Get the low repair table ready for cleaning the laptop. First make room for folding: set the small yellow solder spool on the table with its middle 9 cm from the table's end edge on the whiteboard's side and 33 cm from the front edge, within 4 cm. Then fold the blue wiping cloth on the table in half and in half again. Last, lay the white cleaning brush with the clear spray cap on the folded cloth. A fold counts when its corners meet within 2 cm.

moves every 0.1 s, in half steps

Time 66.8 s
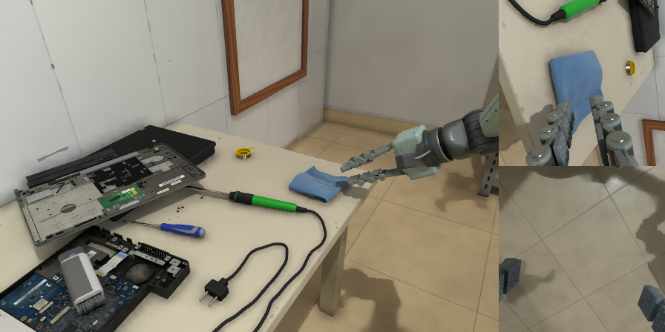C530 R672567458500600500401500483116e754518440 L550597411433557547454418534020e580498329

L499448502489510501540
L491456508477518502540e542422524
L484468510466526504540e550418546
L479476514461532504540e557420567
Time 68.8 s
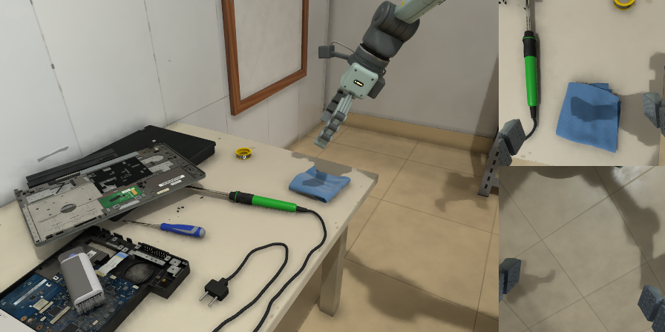C530 R672567458500600500401500483116e754518440 L534580422455589512527501596116e592479350

L499498502502500501500
L500500500
hold
L499502502503494497460
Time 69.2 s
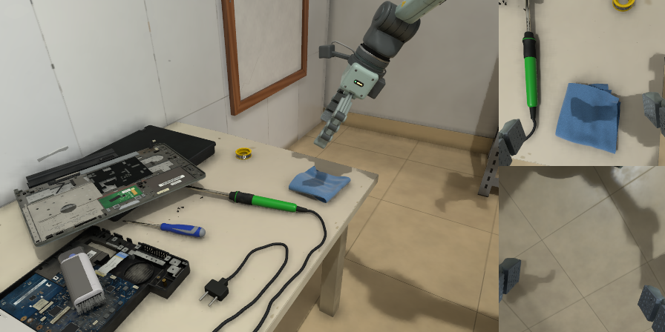C530 R672567458500600500401500483116e754518441 L534579422455589512526500596116e593479350

L498510506509476489460
L497518510514460483460
L496518512516452480500e488524518
L496518512516452480460e489522520
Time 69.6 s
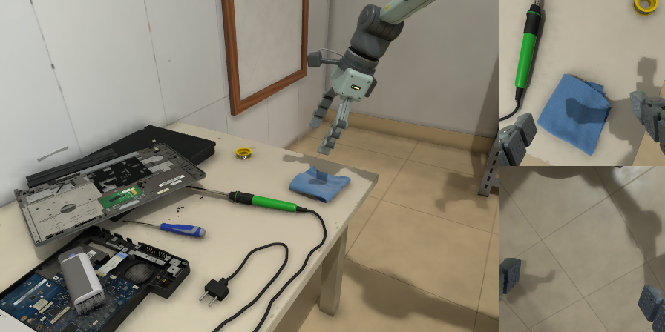C530 R672567458500600500401500483116e754518440 L533583424464593509495488599091e590483353

L498518512516452480460
L497518510516452480460
L496518512516454480462
L497518513516454480500e489524514
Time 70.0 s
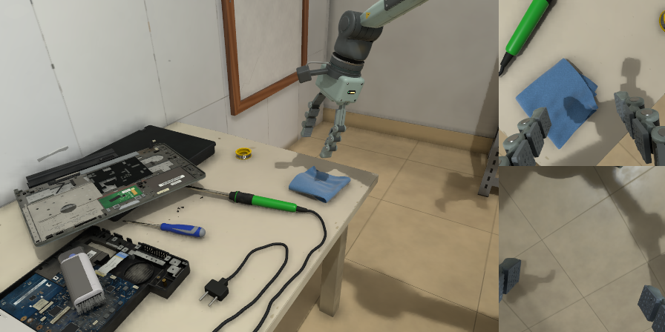C530 R672567458500600500401500483116e754518440 L533587427476597509458481589065e587489355

L497520513514450480500
L496518515511448483500
L496520512508444483500
L496520512504440485500
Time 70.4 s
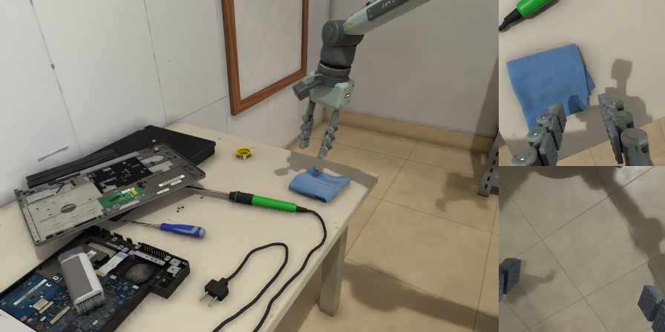C530 R672567458500600500401500483116e754518440 L532591430485599508423483562037e585494360

L496522515500438484500
L496522515500438484500
L496524515499436486500e495546532
L496522515499438486500e493550531
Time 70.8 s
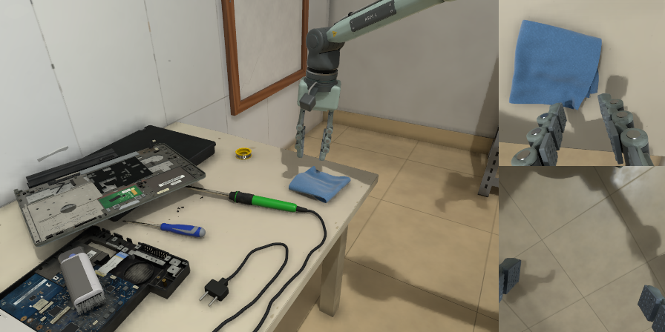C530 R672567458500600500401500483116e754518440 L531596433494600502402494518037e585503369

L496524512497444487500e498548532
L497524510499454489500e497546523
L497526507501468493500
L497526503500482497500
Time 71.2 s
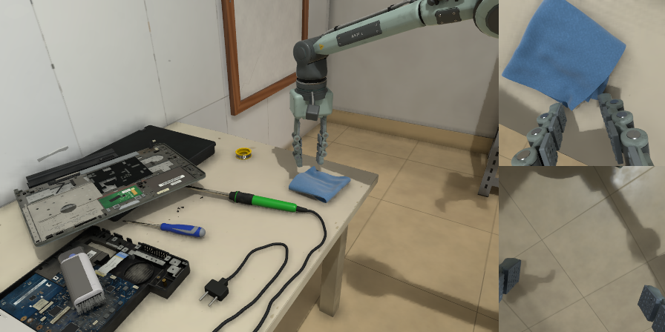C530 R672567458500600500401500483116e755518441 L530602435501600500401502487037e584513375

L500526503
L502530501e504510511
L506530499501500498500e517496529
L501522498502500501500e523488539
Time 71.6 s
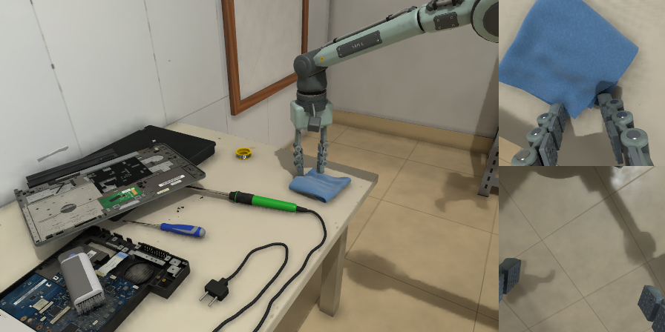C530 R672567458500600500401500483116e754518440 L531608435502600500401502486037e586515379

Le517488524
hold
L500500500
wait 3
L501502498
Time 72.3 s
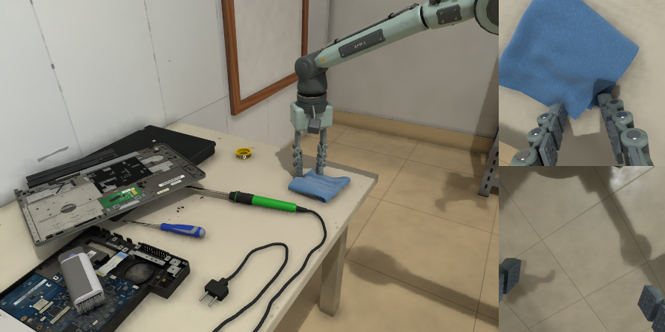C530 R672567458500600500401500483116e754518440 L531608435501600501401501486037e588513382

L501504498500500500490
L501504498500500500490
L501502498500500500490
hold
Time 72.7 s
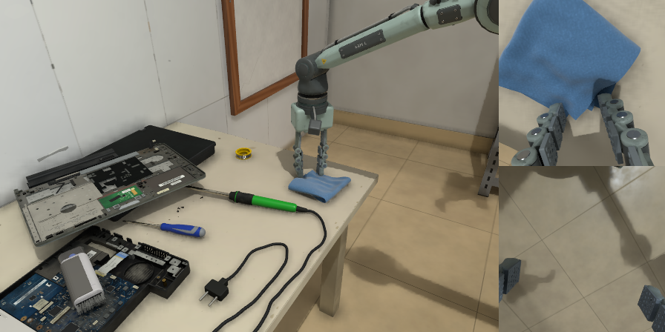C530 R672567458500600500401500483116e754518440 L531609435501600501401501486037e588513382

L500502500
L500502500500500500490
L500502500500500500490
L500502500500500500490
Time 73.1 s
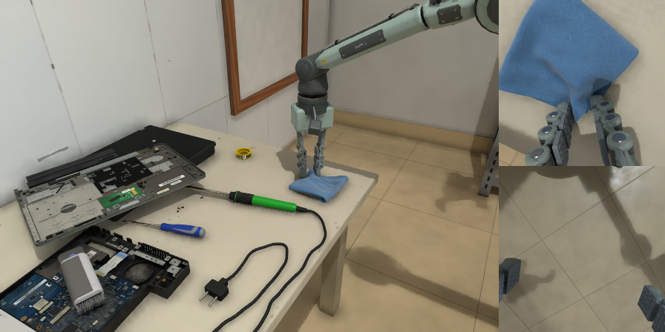C530 R672567458500600500401500483116e754518440 L531609435501600501401501486017e588513382

L500502500500500500491
hold
hold
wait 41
L499498502
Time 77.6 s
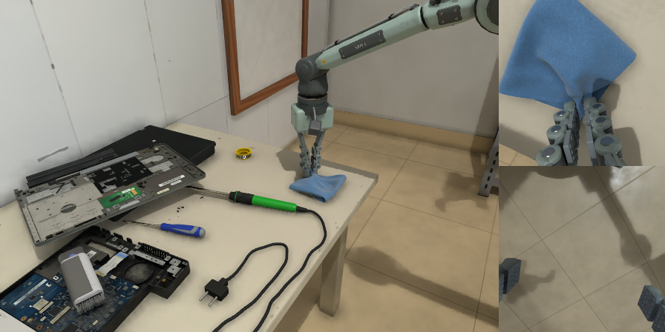C530 R672567458500600500401500483116e754518440 L531609435501600501401501486007e588513382

L499494502498500499511
L499494502e495506493
L499494502e493504489
hold
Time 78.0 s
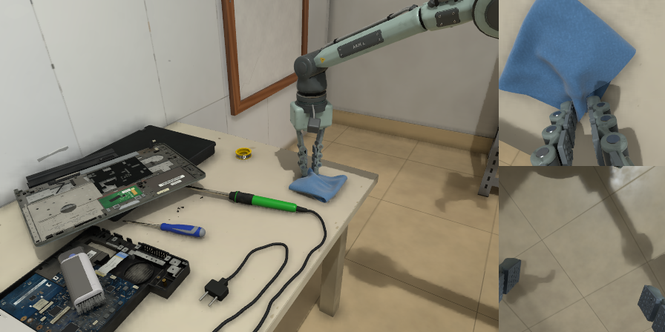C530 R672567458500600500401500483116e754518440 L531608435501600500401501486018e587514381

L500496500
L498484499
L498470499e494488482
L500462497500504500500e488488480
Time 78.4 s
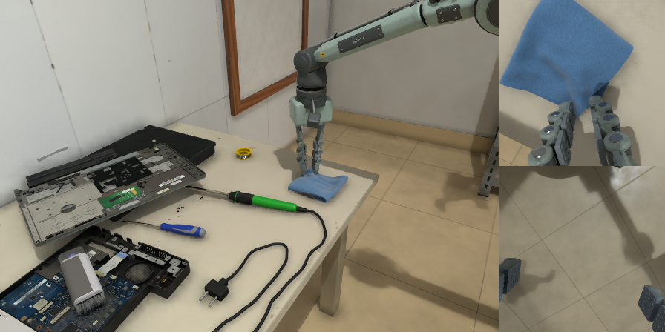C530 R672567458500600500401500483116e754518440 L530604435501600500401501486018e587512379

L500464497497508500540e494490485
L499468494492514501540e498498493
L498472490489520501540e499502502
L497474487486528501540e504500508
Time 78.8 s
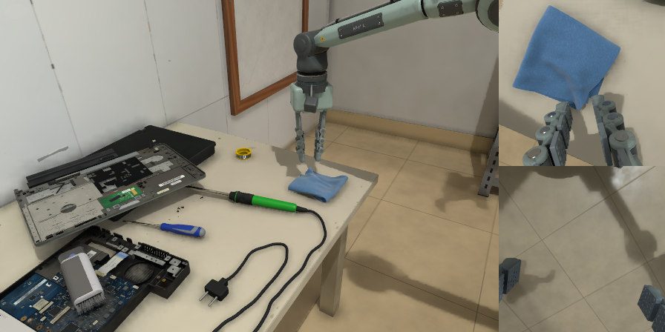C530 R672567458500600500401500483116e754518440 L530597433500600495400500496030e586511377

L497474487485532503540
L496476486483532502540
L496476486483532502534
L496478486483532502500
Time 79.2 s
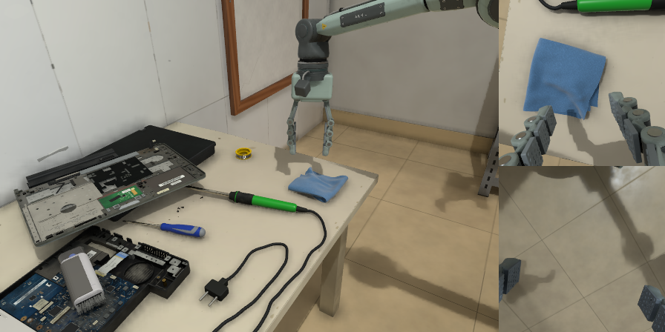C530 R672567458500600500401500483116e754518440 L529592430496599483402500521064e587510380

L497478487485530503500
L499486492490518502500
L500494497
hold
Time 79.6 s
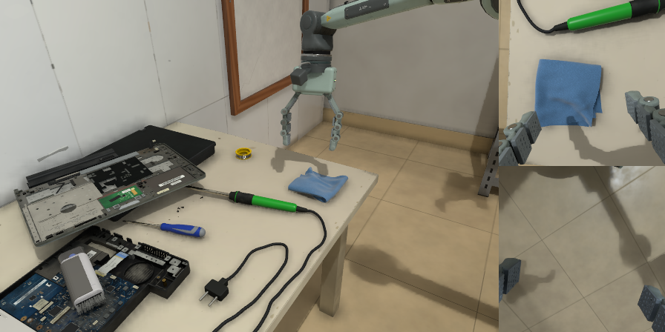C530 R672567458500600500401500483116e754518440 L529588428492597477406500535090e589508381

hold
L505514507513488497460
L509530515525474495460
L509536515531468494460
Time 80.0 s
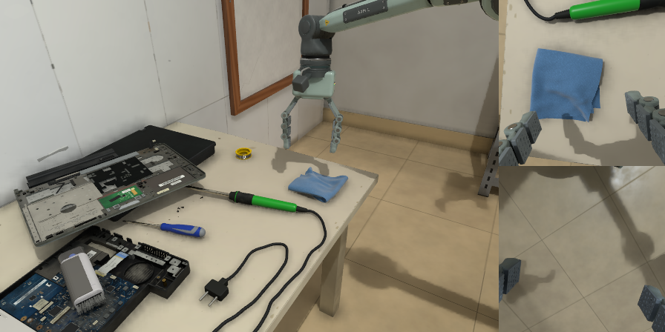C530 R672567458500600500401500483116e754518440 L530592430496599485403500526088e587509377

L509534515531468494460
L509530515528472494463e483496461
L507530513523476493500
L504530508517482495500
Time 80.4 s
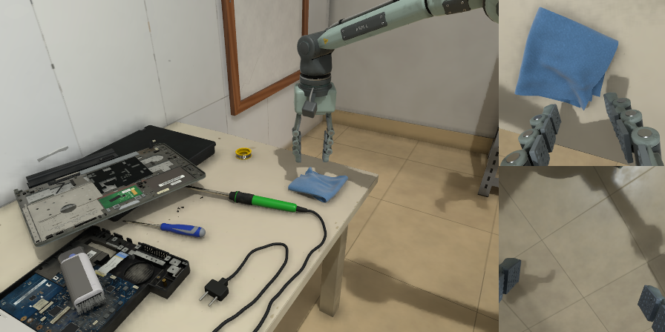C530 R672567458500600500401500483116e754518441 L532599433501600505400501504047e583509369

R500500500 L502530504511490499500
L502528501506496499500
L500528500
L500528500
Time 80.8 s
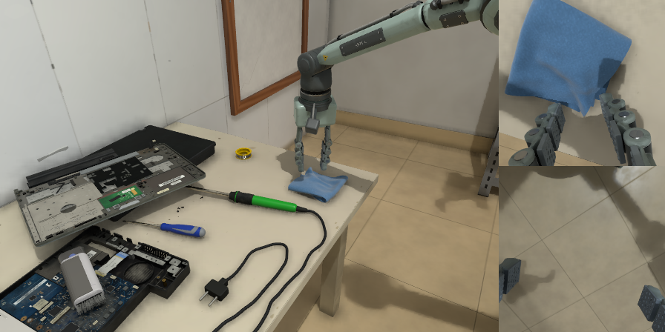C530 R672567458500600500401500483116e754518440 L532604434502599511400502499041e581511367

L498526499
L500516500
L500506500
hold
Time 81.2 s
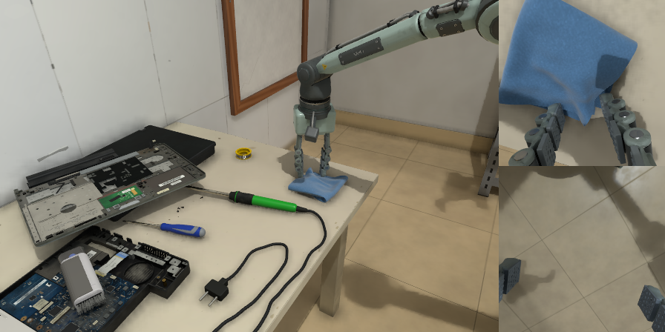C530 R672567458500600500401500483116e754518440 L532609434502599511400502499041e581513368

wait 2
L500502500
L500502500500500500490
L499504502500500500490
L498504506
L499504507
L498506506500500500490
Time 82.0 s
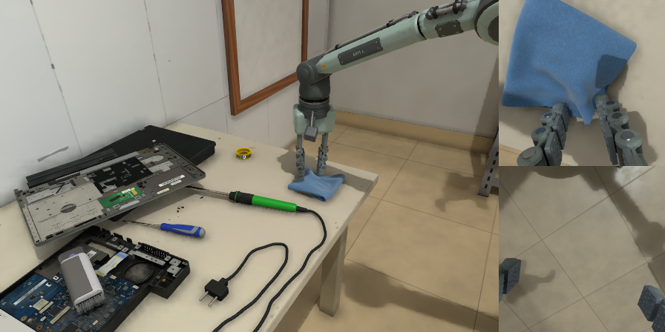C530 R672567458500600500401500483116e754518440 L532609435502599510400502500031e581514369

L498506506500500500490
L498506506500500500490
L498506506
L498508506
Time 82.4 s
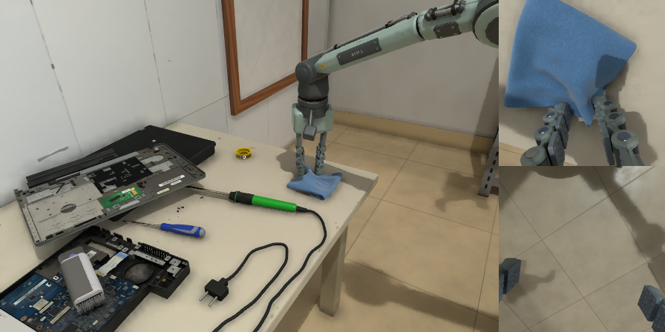C530 R672567458500600500401500483116e754518440 L531609436502599511400502499022e582515371

L498508506500500500490
L499508507500500500490
L499508507500500500490
L498508506500500500490
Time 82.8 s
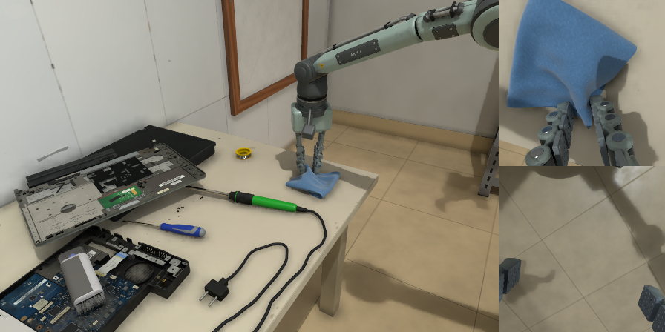C530 R672567458500600500401500483116e754518440 L531609437502599510400502499021e582516372

L499508504
L499506502500500500492
hold
hold
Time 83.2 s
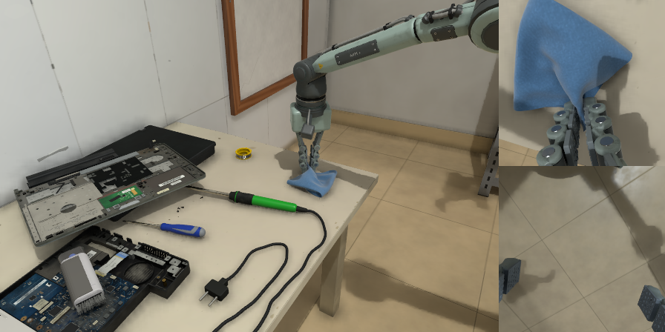C530 R672567458500600500401500483116e754518440 L530609438502599510400502499006e582517373

hold
L500500500
L498500499500500500510
L500498497
hold
L500498500
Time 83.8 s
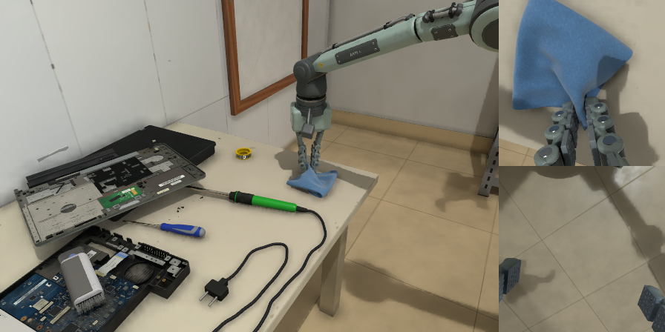C530 R672567458500600500401500483116e754518440 L530609438502599510400502499010e582516373

L499496502
L500480500
L500462500
L500456500499502502500
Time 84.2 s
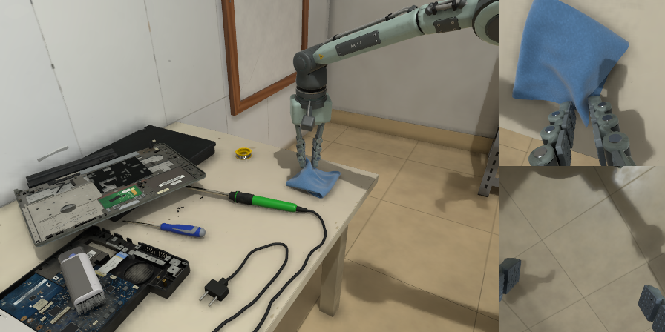C530 R672567458500600500401500483116e754518440 L530603438501599510400502500016e582514371

L500458497493508502540
L499462494487516503540
L496466492483522505540
L496470489481526505540
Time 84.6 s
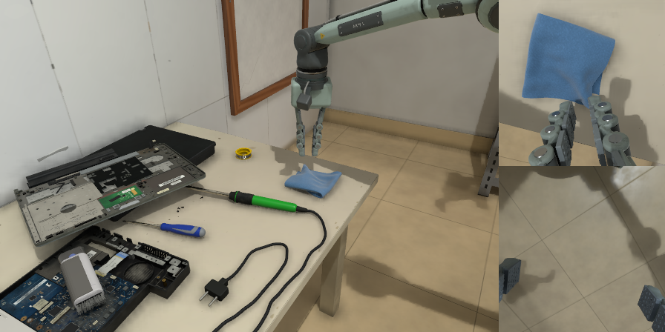C530 R672567458500600500401500483116e754518440 L530595436499600501401499513018e584511374

L496472486478530505540
L494472488475530505540
L496474489477528507540
L498484493485518503540
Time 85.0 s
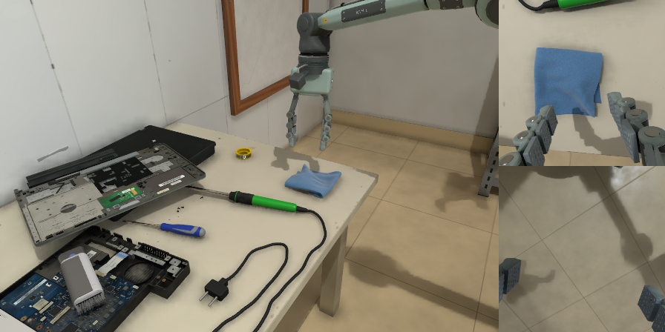C530 R672567458500600500401500483116e754518440 L529589434494599485406499534060e588511380

L500494497494506501533
hold
hold
hold
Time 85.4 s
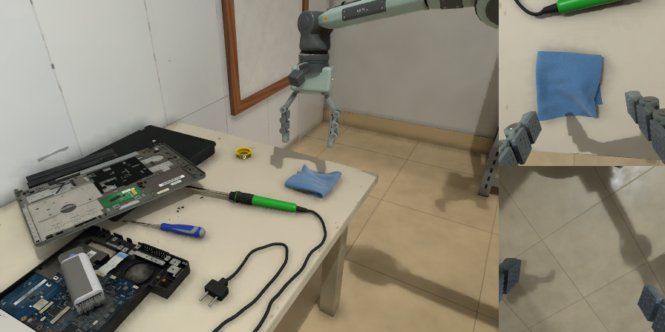C530 R672567458500600500401500483116e754518440 L529589434494598484406500535090e588511381

hold
L500508503506480502460
L502516507512458504460
L502520507515450504460e495492493
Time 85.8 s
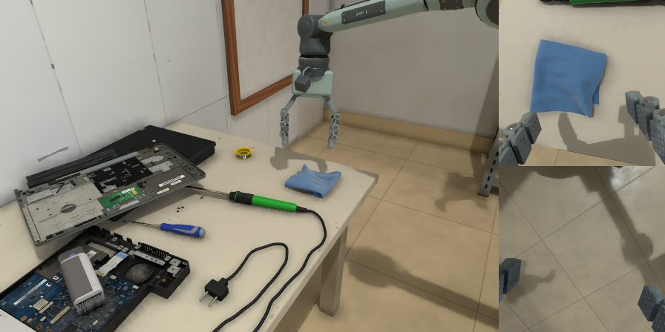C530 R672567458500600500401500483116e754518440 L529591434494599487402497520090e588511380

L504518508513450503500e499492489
L505518509513452503460e494494485
L502520507515452504460e493490484
L501518508515452504460e494492482
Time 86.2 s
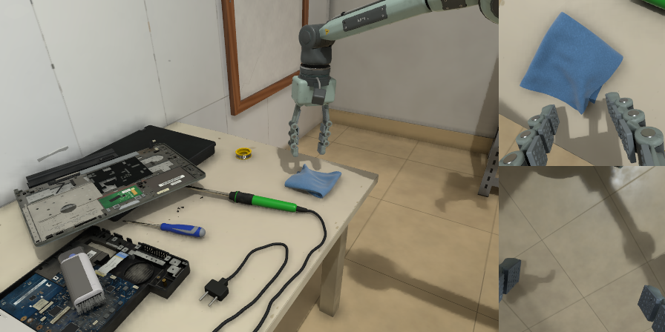C530 R672567458500600500401500483116e754518440 L530596436495600496403494477046e587509378

L504518508513452503468e490498477
L504522508513456503500
L502522507512462502500
L500528503507474501500
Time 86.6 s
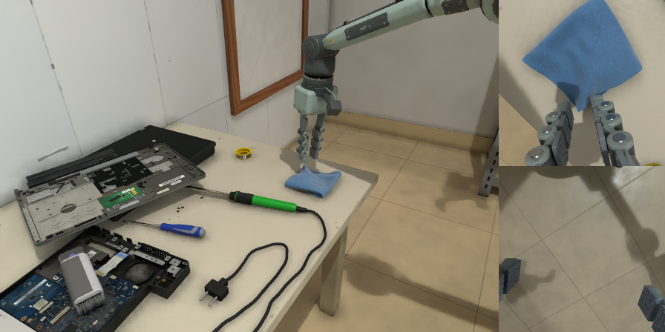C530 R672567458500600500401500483116e754518440 L530599438493600503414495450021e585509374

L500536503504484501500
L502538501
L500536500502498501500
L500524500
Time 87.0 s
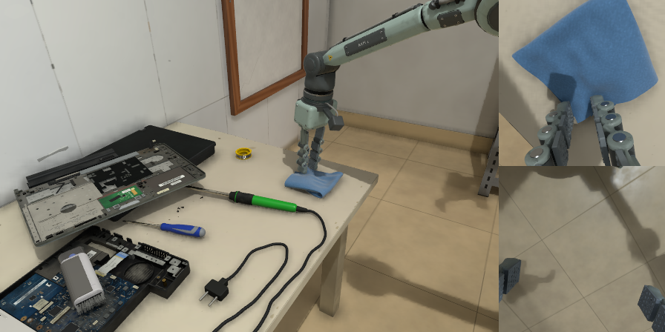C530 R672567458500600500401500483116e754518440 L530607438492600504418496443021e584512375

L500508500
hold
hold
hold
L500504500
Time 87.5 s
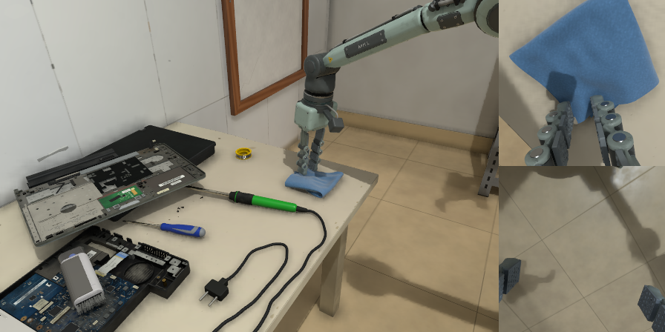C530 R672567458500600500401500483116e754518440 L530608438492600504418496443021e584512375

L500506500500500500490
L500508500500500500490
L500510500500500500490
hold
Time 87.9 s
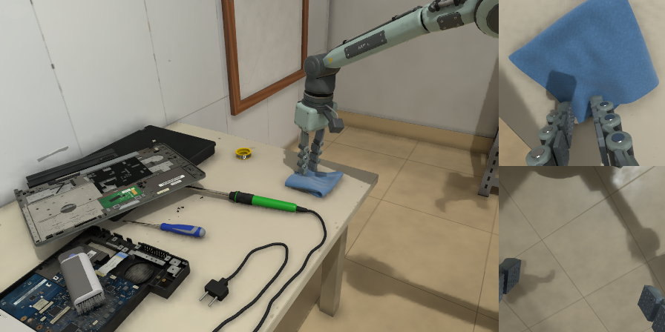C530 R672567458500600500401500483116e754518440 L530609438492600505418496443016e584513375

L500508500500500500490
L501508498500500500494
L501508498500500500495
L502508501
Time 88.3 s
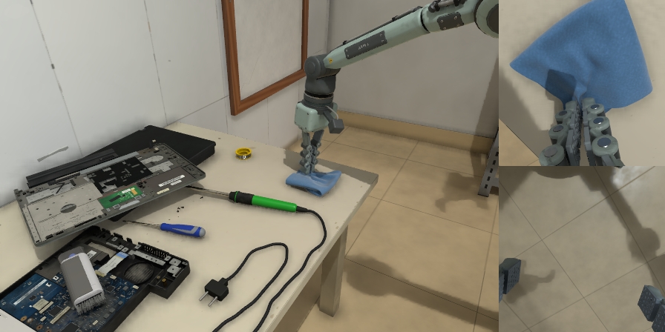C530 R672567458500600500401500483116e754518440 L530609438491600505418495443003e584513375

L502510501
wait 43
L500504500
L501504498500500497510
hold
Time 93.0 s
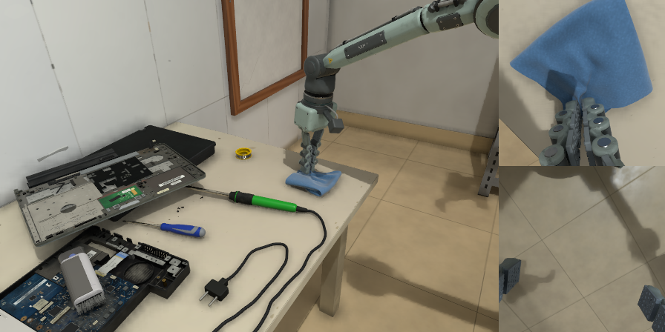C530 R672567458500600500401500483116e754518440 L530609438492600504418496443003e584513375

hold
hold
L500500500
L500484500
